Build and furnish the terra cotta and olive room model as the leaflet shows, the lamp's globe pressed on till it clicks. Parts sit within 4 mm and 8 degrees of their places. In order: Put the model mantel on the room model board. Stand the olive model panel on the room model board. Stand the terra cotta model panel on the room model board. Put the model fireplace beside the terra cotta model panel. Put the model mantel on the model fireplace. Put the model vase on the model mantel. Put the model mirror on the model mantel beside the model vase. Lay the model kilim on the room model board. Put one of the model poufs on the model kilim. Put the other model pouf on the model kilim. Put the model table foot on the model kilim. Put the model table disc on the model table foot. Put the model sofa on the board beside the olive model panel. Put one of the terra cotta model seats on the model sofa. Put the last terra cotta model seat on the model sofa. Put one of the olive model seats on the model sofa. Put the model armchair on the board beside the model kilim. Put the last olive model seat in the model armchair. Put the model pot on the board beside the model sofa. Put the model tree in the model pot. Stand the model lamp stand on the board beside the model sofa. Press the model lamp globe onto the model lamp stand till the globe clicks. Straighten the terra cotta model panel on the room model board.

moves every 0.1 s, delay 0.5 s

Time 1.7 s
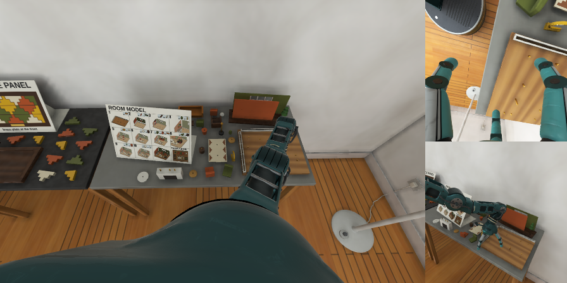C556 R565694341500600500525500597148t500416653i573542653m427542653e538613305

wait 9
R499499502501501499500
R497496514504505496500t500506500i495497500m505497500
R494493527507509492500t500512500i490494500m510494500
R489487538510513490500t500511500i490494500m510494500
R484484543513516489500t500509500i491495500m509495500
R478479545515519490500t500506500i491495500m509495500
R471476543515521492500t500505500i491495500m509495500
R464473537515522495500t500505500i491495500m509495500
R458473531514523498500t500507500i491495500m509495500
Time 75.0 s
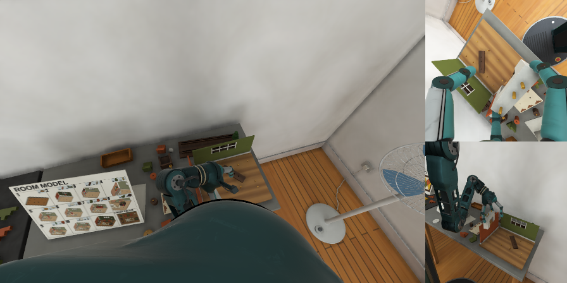C556 R508664313529594516416533457118t500448656i565538653m435537653e502649246

R471532515499507502500
R473529509500505502500
R482529504500503502500
R492528501500502502500
R498525500
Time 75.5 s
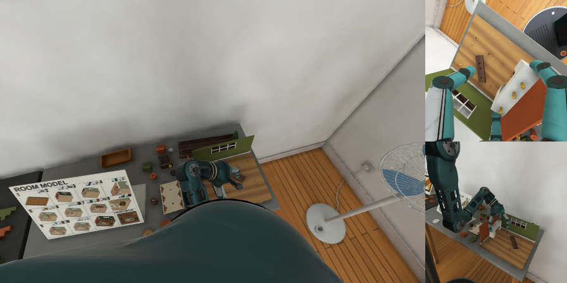C556 R510685323527596510409528469118t500449656i565538653m435537653e500649251

R501515499
hold
Rt500499500
hold
hold
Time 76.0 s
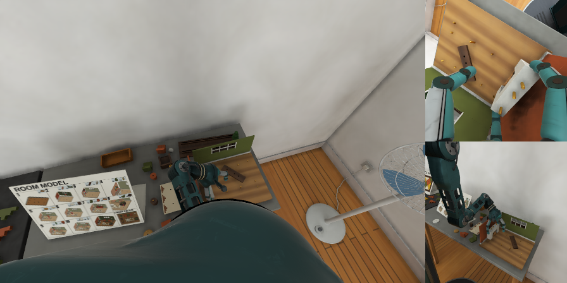C556 R502700326525596508407527474117t500449656i565538653m435537653e498648256

hold
hold
hold
hold
hold
R499501500
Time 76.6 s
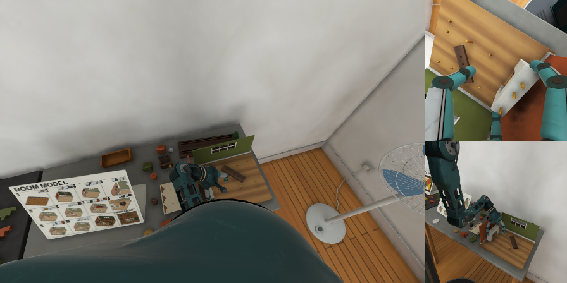C556 R502701325525597508407526474118t500448656i565538653m435537653e498648256

R499503500t500501500
R498505499
R498505499
R499505500
R500504500
R501504500
R501505500
R500504500
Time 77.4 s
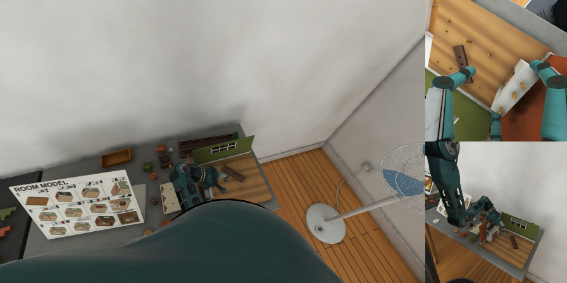C556 R502703325525597508407526474118t500449656i565538653m435537653e498648256

R500503500
R500503500t500499500
R500504500
R500504500
R500500500
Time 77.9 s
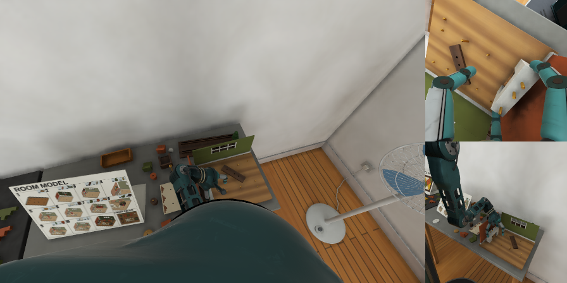C556 R502706325525597508407526474117t500449656i565538653m435537653e498648256

hold
hold
hold
hold
hold
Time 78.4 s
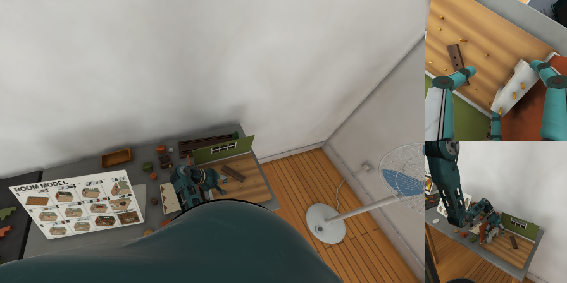C556 R502707326525597508407526474118t500448656i565538652m435537653e498648257

hold
hold
Rt500501500
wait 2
Rt500496501i469482502m531482502
R500501500t500483499i486492503m514492503
Rt500467495i506504499m493504499
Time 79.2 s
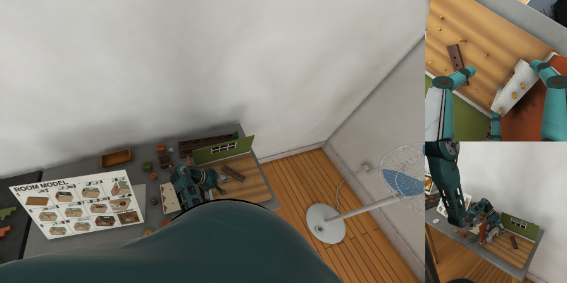C556 R502707325525597508407526474118t500449656i565538652m435537653e498648256

R500498500t500466492i514508495m485509495
R500490500t500477493i516509494m484509494
R500480500500499499500t500489495i511506495
R502473502500497499500t500497498i504502498m496502498
R506471505500494499500t500498499
R518485516500489498500i499500501m501499501
R531502528501484496500
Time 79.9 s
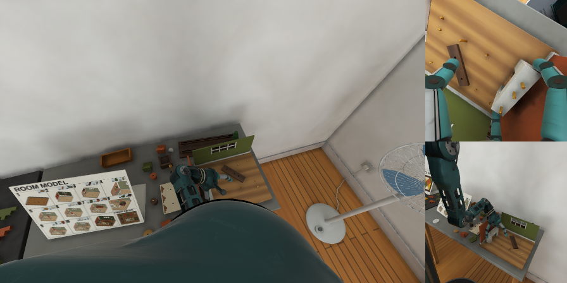C556 R502705325525597508407526474148t500412650i577544649m423544649e498648256

R539509535502478495500
R540507538503474495500
R539501538504474495500
R536496536505476496500
R531499532505480497500
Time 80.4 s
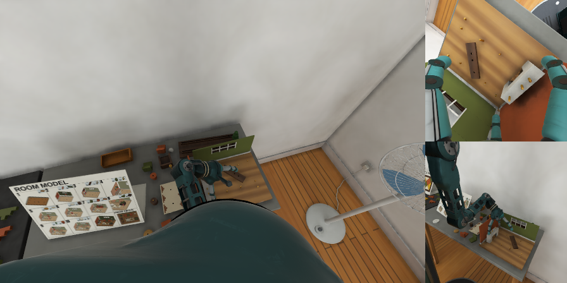C556 R510696333527596512414529459148t500407648i580546648m420546648e499648256

R525506527504484497500
R515519516503490498500
R506529506502495500500
R500531500
R499525499
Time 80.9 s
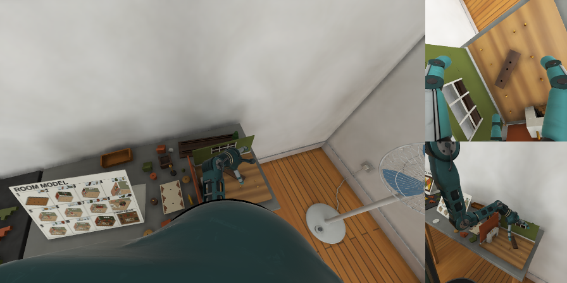C556 R530697352525593529442538428148t500407648i580546648m420546648e503648257

R499515500
hold
hold
hold
R500500499
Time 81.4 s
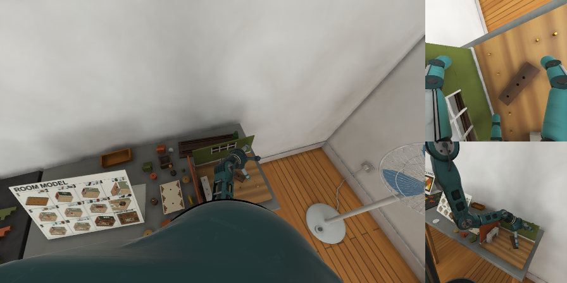C556 R533710356523592533449540424148t500407648i580546648m420546648e504648260

R500502499
R500504500
R499506501
R499506501501501500500
R499505501
R499506500
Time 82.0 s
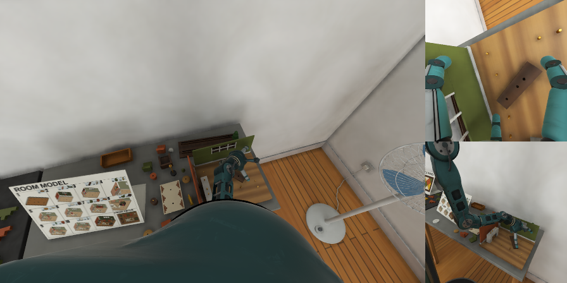C556 R533711356523591533449540424148t500407648i580546648m420546648e504648260

R499506500
R500505499
R500505499
R500505500
R500506500
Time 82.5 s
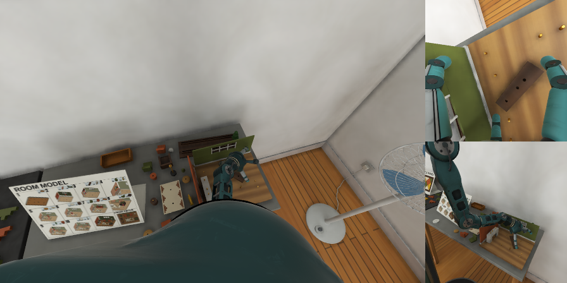C556 R533714356523591534449541425148t500407648i580546648m420546648e504647261

R500506500
R500505500
R500503500
R500503500
R500504500
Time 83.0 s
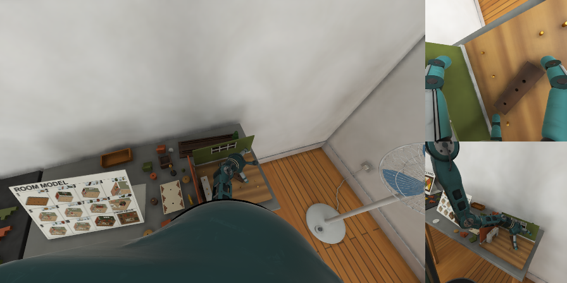C556 R533717356523591534449541425148t500407648i580546648m420546648e504647263

R500500500
hold
hold
hold
hold
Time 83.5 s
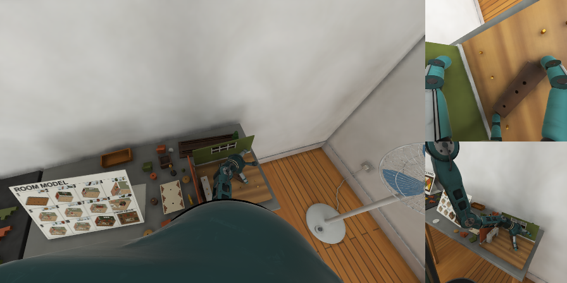C556 R533719357523591534449541425148t500407648i581546648m420546648e505647264

Rm500500499
Rt500505503i494497503m506497503
R500501500t500511505i490494505m510494505
Rt500511504i489493504m509495504
Rt500509502i489494503m509495503
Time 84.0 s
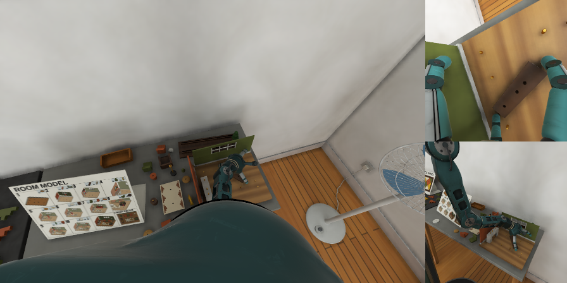C556 R533719356523591534449541424148t500407648i580546648m420546648e504647263

R501502500m508495502
Ri494497502m506497502
Rt500502500i496498502m503498502
Rm503498502
Rt500502500
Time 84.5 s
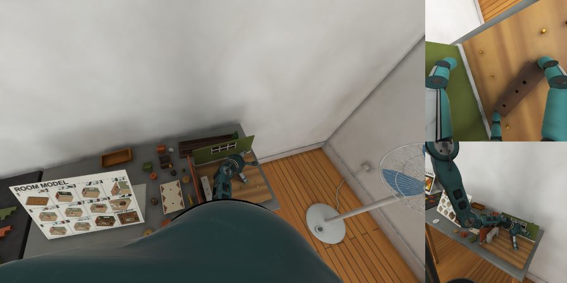C556 R533719357523591534449541424148t500418652i575543650m425543650e505647264

Rt500502500
Rt500502500
hold
R501497500t500501500
R500487501t500501500
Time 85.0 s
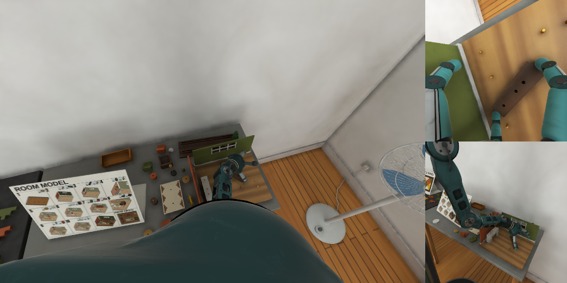C556 R533719357522591534449540424146t500424652i573542651m427542651e505647264

R498478499501502499500
R493475492500506499500t500499501i492496503m507496503
R486476484500510500500t500503502i486492505m513492505
R477479477500513500500t500509502i480488505m520489505
R470482471500517500500t500511502i478488505m522487505
R467480468500520500500
R468476468499522500500m521488505
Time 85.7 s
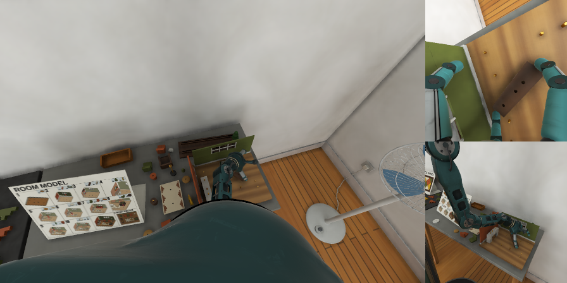C556 R532713355524591533447541426145t500426652i572542651m427542651e503648259

R470473469499521500500
R471472472499519500500
R474473476499517501500
R478480480499514501500
R483494485499511500500
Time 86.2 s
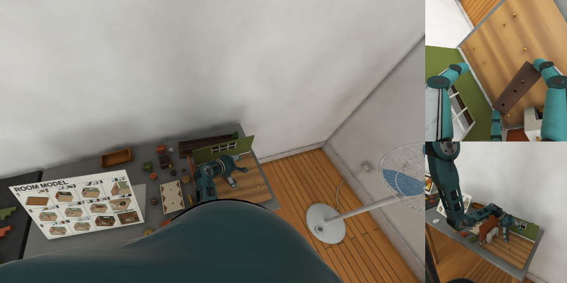C556 R518701341533591525427542445136t500436655i571541652m428541652e501649253

R489507490499508500500
R495517495499504500500
R499517499
R501509500
hold
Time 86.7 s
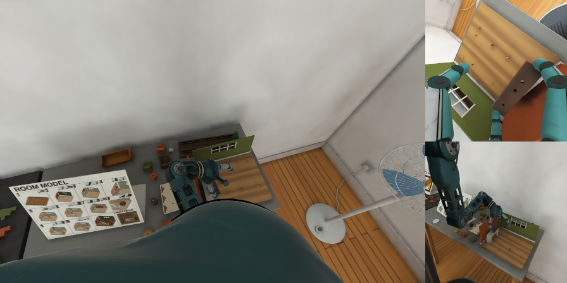C556 R504688327539591514414541470135t500437655i571541652m428541652e497648256

R500500500
hold
hold
hold
R499502501500501502500
